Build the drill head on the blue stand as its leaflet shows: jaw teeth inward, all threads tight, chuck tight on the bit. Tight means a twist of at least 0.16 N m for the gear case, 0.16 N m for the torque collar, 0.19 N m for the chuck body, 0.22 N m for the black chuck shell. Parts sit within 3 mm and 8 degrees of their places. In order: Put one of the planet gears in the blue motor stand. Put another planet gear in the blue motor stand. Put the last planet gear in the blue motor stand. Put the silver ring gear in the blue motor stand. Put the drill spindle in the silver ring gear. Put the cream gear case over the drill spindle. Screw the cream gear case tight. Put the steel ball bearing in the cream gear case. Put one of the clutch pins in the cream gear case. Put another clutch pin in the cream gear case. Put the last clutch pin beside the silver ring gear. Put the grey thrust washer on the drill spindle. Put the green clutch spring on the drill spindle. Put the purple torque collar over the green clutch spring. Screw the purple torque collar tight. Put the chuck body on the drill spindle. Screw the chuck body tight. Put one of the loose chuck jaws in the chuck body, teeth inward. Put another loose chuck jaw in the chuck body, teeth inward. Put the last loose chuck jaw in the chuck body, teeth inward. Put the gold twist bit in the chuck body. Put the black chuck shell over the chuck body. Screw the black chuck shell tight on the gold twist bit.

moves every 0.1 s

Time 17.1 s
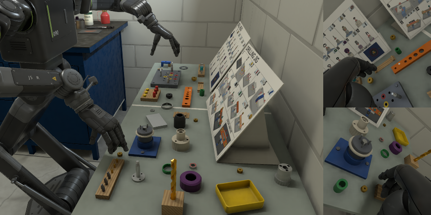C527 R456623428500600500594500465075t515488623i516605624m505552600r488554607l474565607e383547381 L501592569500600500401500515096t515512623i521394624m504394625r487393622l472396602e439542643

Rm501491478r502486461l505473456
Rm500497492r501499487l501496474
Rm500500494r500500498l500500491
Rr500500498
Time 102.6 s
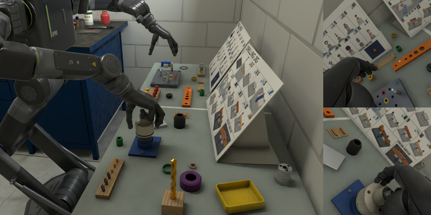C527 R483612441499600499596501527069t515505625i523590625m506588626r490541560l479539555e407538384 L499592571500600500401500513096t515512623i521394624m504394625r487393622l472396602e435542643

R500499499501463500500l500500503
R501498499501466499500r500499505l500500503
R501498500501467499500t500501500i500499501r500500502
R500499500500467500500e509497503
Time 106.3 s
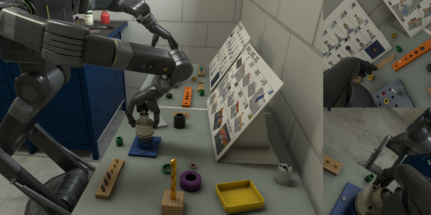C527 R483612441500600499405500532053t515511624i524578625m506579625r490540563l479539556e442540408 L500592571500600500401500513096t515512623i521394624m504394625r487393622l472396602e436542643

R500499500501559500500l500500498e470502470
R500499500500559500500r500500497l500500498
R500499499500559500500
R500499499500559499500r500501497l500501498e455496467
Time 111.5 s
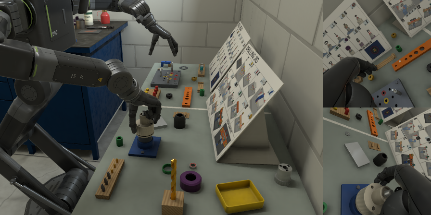C527 R483612441500600499563501578067t515506624i524588625m506588625r490540565l478540559e408536384 L499592571500600500401500513096t515512623i521394624m504394625r487393622l472396602e436542643

R500498501501461500500
R499499501501454500500l501499501
R499499501500446500500e537510519
R499499501500440500500
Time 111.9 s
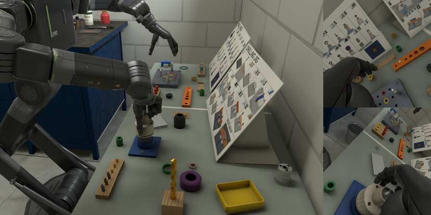C527 R483612441500600500509500600067t515506624i524588625m506588625r490540566l479539560e418539389 L499592571500600500401500513096t515512623i521394624m504394625r487393622l472396602e436542643

R500499501500438500500e549504531
R499500500500438500500
R500499499499438500500e543499535
R499499499499438500500
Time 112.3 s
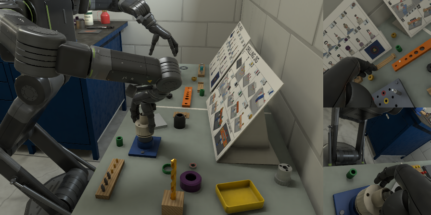C527 R483612441500600501433499574067t515506624i524588625m506588625r490540566l479539560e434541400 L500592571500600500401500513096t515512623i521394624m504394625r487393622l472396602e436542643

R499499499499438500500e534496534
R499499499499437500500
R500499499499440499500e521491524
R499500499498456499500
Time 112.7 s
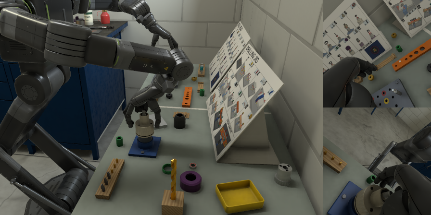C527 R483612441500600502400500503067t515506624i524588625m506588625r490540566l479539560e445539411 L499592571500600500401500513096t515512623i521394624m504394625r487393622l472396602e435542643

R499499498498479499500
R499499498499494500500
hold
hold
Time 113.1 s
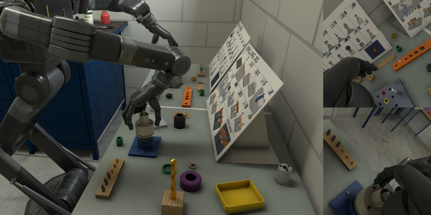C527 R483612441500600500401500483067t515506624i524588625m506588625r490540566l479539560e446538413 L499592571500600500401500513096t515512623i521394624m504394625r487393622l472396602e435542643

hold
Rt500504500i500495500m500496500
Rt500505500m500495500
Ri500495500m500495500
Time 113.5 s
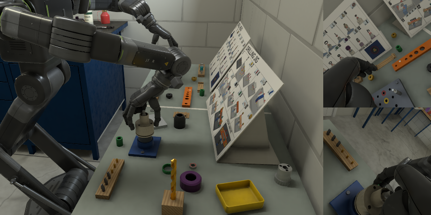C527 R483612441500600500401500483060t515509624i524584625m506584625r490540566l479539560e446538413 L499592571500600500401500513096t515512623i521394624m504394625r487393622l472396602e435542643

Rt500504500i500495500m500495500
Rt500499500i500495500m500495500
Rt500499500i500495500m500495500
Ri500499500m500495500
Rt500502500m500499500
Rt500508500i500497500m500497499r500500499l500501498
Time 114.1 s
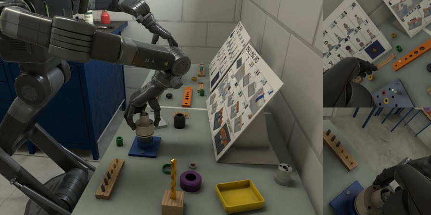C527 R483612441500600500401500484056t515509624i524580625m506579626r490540566l479539560e446538413 L499592571500600500401500513096t515512623i521394624m504394625r487393622l472396602e435542643

Rt501514499i500494499m500495498r500500497l500500497
R500499500500502500500t501515499i499493499m500493498l501500497
R499499500500508500500t501515498i499491499m500491498r500500497l501500497
R499499500500516500500r500500497
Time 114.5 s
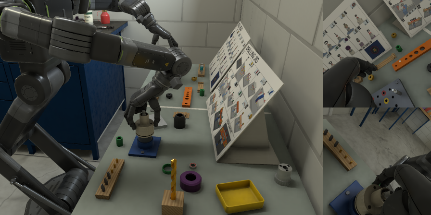C527 R483612441500600500401500490052t515511624i524579625m506578625r490540563l479539556e446538413 L499592571500600500401500513096t515512623i521394624m504394625r487393622l472396602e436542643

R499499499500526500500r500500497l500500498
R499499499500536499500t501515499r500500497l500500498
R499499499500546499500e484503481
R499499500500554500500r500501497l500501498
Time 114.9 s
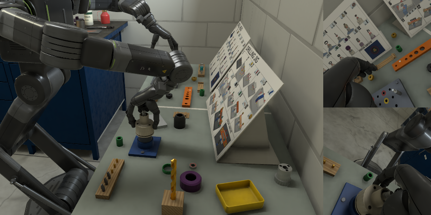C527 R483612441500600500408500538052t515511624i524578625m506578625r490540559l479539554e442540408 L499592571500600500401500513096t515512623i521394624m504394625r487393622l472396602e436542643

R500499499500559500500
R500499499501560500500e465500467
R499499499501560499500r499501498l500501498
R499499499500560499500
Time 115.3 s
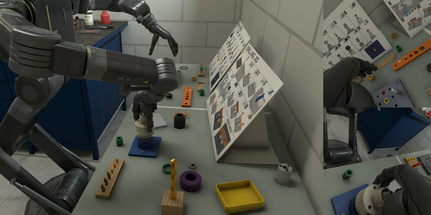C527 R484612441500600500461500592052t514511624i524578625m506579625r490541557l478541552e431541397 L499592571500600500401500513096t515512623i521394624m504394625r487393622l472396602e435542643

R499499498500560499500e453495469
R499499498500558500500t502515499r500502499l500501499
R499499498501553499500
R499499498500550499500e469485485
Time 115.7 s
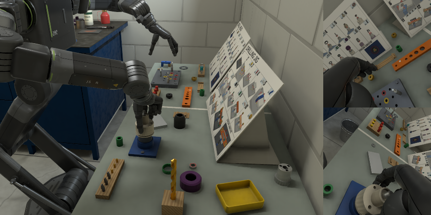C527 R484612441500600500533500594052t515512624i524579625m506579625r490543556l478542550e415539387 L499592571500600500401500513096t515512623i521394624m504394625r487393622l472396602e435542643

R499499498500543499500
R499499498500537500500
R498500499500533500500
R498500499500531500500
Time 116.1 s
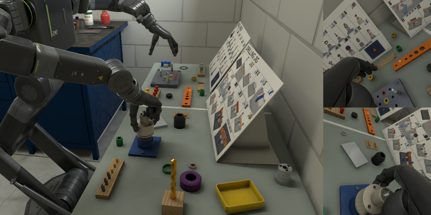C527 R484612441499600500574500567052t515512625i524579625m506579625r490543556l478542550e408534385 L499592571500600500401500513096t515512623i521394624m504394625r487393622l472396602e435542643

R497500499500531500500e489506496
R498500499500533500500e488518496
R498500499499534500500
R498500499499538500500
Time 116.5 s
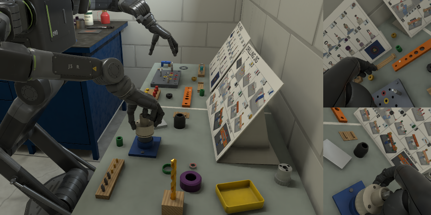C527 R484612441499600501595500530052t515512625i524579625m506579625r490543556l478542550e405538384 L499592571500600500401500513096t515512623i521394624m504394625r487393622l472396602e436542643

R498500499499544500500
R498500499499550500500
R498500499499555500500
R498500499499558500500e542517522
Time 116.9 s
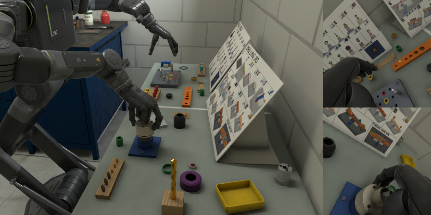C527 R484612441500600501594500465052t516512625i524579625m507579625r490543556l478542550e412543387 L499592571500600500401500513096t515512623i521394624m504394625r487393622l472396602e436542643

R498500500499559500500
R498499500499552500500e542513527
R498499500499533501500
hold
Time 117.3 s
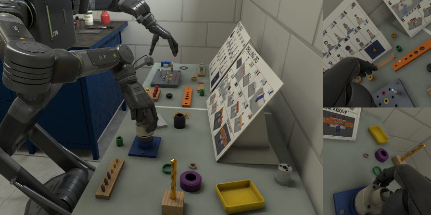C527 R484612441500600501559500419052t516512625i524579625m506579625r490543556l478542550e426548395 L500592571500600500401500513096t515512623i521394624m504394625r487393622l472396602e436542643

hold
hold
R498499500500499500500t501513499m500492499
R498499500500497500500t500506500i499496500m500496500
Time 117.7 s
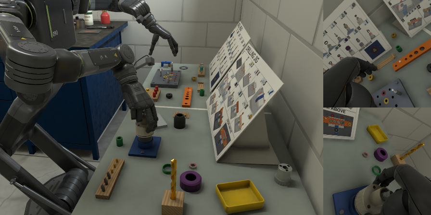C527 R484612441500600500559500419052t516511625i524579625m506579625r490543556l478542550e427548396 L499592571500600500401500513096t515512623i521394624m504394625r487393622l472396602e436542643

R498500500500490500500t499500500i500501500m500501500
R498500500500480500500t500499500i500501500
R498500500500464500500t499498500i500502500m500502500
R499499500500449500500t499498500i500502500m500502500e461485476
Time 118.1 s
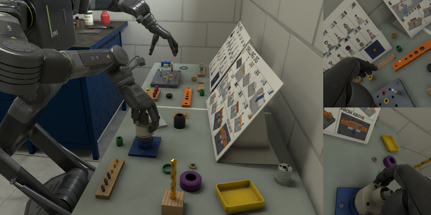C527 R484612441499600500582501443057t516510625i524582626m506581626r490543556l478542550e422547392 L499592571500600500401500513096t515512623i521394624m504394625r487393622l472396602e436542643

R499499500500440500500t500496500i500503500m500504500
R499498500500439499500t500496500i500507500m500507500r500498504l500498504e459480480
R499499500501447499500i500505500m500505500l500499503
R500498500501454499500t499499500r500498507l501498506
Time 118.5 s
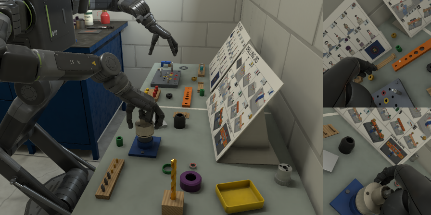C527 R483613441499600499599501514067t516506625i524588626m506588626r490541559l478541553e407540384 L499592571500600500401500513096t515512623i521394624m504394625r487393622l472396602e435542643

R500499500501460500500r500500504l501499502e491487496
R501498500501463499500r500500504l500500502
R501498500501466499500r500500502l500500502
R500499499501466500500r500500502
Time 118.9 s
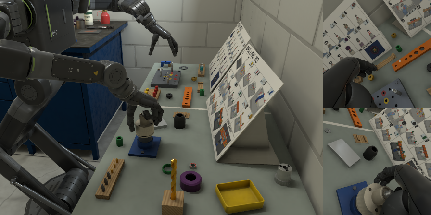C527 R483612441500600500581500558067t515506625i524588626m506588625r490541564l478540557e405536384 L499592571500600500401500513096t515512623i521394624m504394625r487393622l472396602e435542643

R500499499500466500500r500500502
R501498500500464500500l500500502e512501504
R500499501500462500500r500499501
R500499501501461500500l501500501
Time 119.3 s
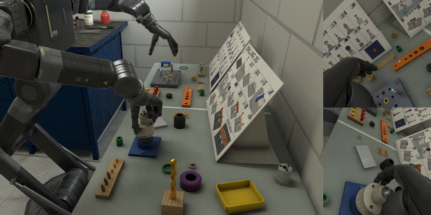C527 R484612441500600499546501589067t515506625i524588626m506588625r490541566l478540559e410537385 L499592571500600500401500513096t515512623i521394624m504394625r487393622l472396602e436542643

R499499501501454500500e528509513
R499499501500445500500
R499499501500440499500
R499499501500438500500e546506530
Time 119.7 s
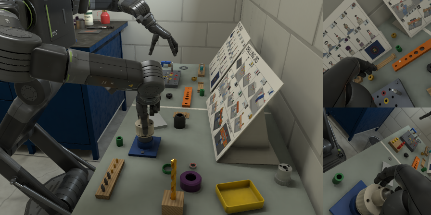C527 R483612441501600500476500597067t515506625i524588626m506588625r490540566l479540559e422540392 L499592571500600500401500513096t515512623i521394624m504394625r487393622l472396602e436542643

R499499500500438500500
R500499500499438500500e544499536
R499500499499438500500
R499499499498438500500e531495532
